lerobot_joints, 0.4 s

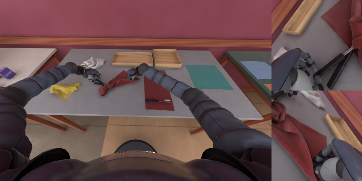R joints 57 12 -67 68 45 -50 14, 646 35 15, 7 4 -100, 77 63 8, 0, tips 15 43 123, 21 51 126, 4 49 125, -12 47 122, -28 49 109. L joints 68 49 -87 63 104 -39 -34, 650 337 5, 0 0 -100, -81 58 0, 3, tips 17 -34 106, 18 -59 109, 6 -45 62, -10 -43 55, -22 -42 51. Torso joints 684. Base. Head 0 54. Camera 122 0 585, 58 0 -81, 0 -100 0
{"right_j1.pos": 56.9, "right_j2.pos": 11.9, "right_j3.pos": -67.2, "right_j4.pos": 67.9, "right_j5.pos": 45.1, "right_j6.pos": -49.7, "right_j7.pos": 13.7, "right_grip.pos": 0, "right_thumb_x.pos": 14.8, "right_thumb_y.pos": 42.6, "right_thumb_z.pos": 123.4, "right_index_x.pos": 20.9, "right_index_y.pos": 50.9, "right_index_z.pos": 125.8, "right_middle_x.pos": 4.2, "right_middle_y.pos": 48.5, "right_middle_z.pos": 124.8, "right_ring_x.pos": -12.2, "right_ring_y.pos": 47.3, "right_ring_z.pos": 121.5, "right_little_x.pos": -27.8, "right_little_y.pos": 48.7, "right_little_z.pos": 109.4, "left_j1.pos": 68.4, "left_j2.pos": 49.2, "left_j3.pos": -86.9, "left_j4.pos": 62.6, "left_j5.pos": 104.2, "left_j6.pos": -38.6, "left_j7.pos": -34.1, "left_grip.pos": 3, "left_thumb_x.pos": 17.4, "left_thumb_y.pos": -33.9, "left_thumb_z.pos": 105.9, "left_index_x.pos": 18.3, "left_index_y.pos": -58.7, "left_index_z.pos": 108.6, "left_middle_x.pos": 6.4, "left_middle_y.pos": -45.0, "left_middle_z.pos": 62.2, "left_ring_x.pos": -10.3, "left_ring_y.pos": -43.2, "left_ring_z.pos": 55.5, "left_little_x.pos": -22.0, "left_little_y.pos": -42.0, "left_little_z.pos": 51.0, "t1.pos": 683.5, "forward.pos": 0.0, "left.pos": 0.0, "turn_left.pos": 0.0, "pan.pos": 0.0, "tilt.pos": 54.4}

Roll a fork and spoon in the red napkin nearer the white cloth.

{"right_j1.pos": 57.8, "right_j2.pos": 12.0, "right_j3.pos": -68.0, "right_j4.pos": 65.0, "right_j5.pos": 46.6, "right_j6.pos": -46.9, "right_j7.pos": 11.5, "right_grip.pos": 0, "right_thumb_x.pos": 16.2, "right_thumb_y.pos": 50.4, "right_thumb_z.pos": 120.6, "right_index_x.pos": 20.3, "right_index_y.pos": 44.4, "right_index_z.pos": 123.5, "right_middle_x.pos": 3.8, "right_middle_y.pos": 46.9, "right_middle_z.pos": 123.7, "right_ring_x.pos": -12.2, "right_ring_y.pos": 47.2, "right_ring_z.pos": 121.5, "right_little_x.pos": -27.7, "right_little_y.pos": 48.7, "right_little_z.pos": 109.4, "left_j1.pos": 69.7, "left_j2.pos": 49.2, "left_j3.pos": -89.1, "left_j4.pos": 58.4, "left_j5.pos": 107.3, "left_j6.pos": -37.7, "left_j7.pos": -34.3, "left_grip.pos": 0, "left_thumb_x.pos": 17.3, "left_thumb_y.pos": -38.0, "left_thumb_z.pos": 103.6, "left_index_x.pos": 19.2, "left_index_y.pos": -52.5, "left_index_z.pos": 105.0, "left_middle_x.pos": 6.4, "left_middle_y.pos": -44.2, "left_middle_z.pos": 62.9, "left_ring_x.pos": -10.5, "left_ring_y.pos": -43.5, "left_ring_z.pos": 55.3, "left_little_x.pos": -21.6, "left_little_y.pos": -41.9, "left_little_z.pos": 51.0, "t1.pos": 684.3, "forward.pos": 0.0, "left.pos": 0.0, "turn_left.pos": 0.0, "pan.pos": -0.1, "tilt.pos": 54.4}
